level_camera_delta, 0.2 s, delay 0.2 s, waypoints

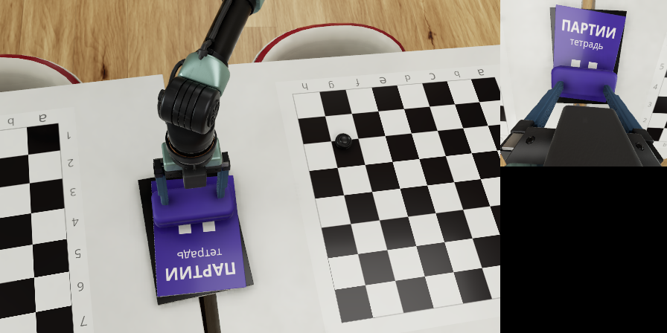R -8 803 286, 2 99 -12, -99 0 -17, 80. Camera 870, 10 92 39, 99 -11 0

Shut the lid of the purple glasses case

R500460510499500500500
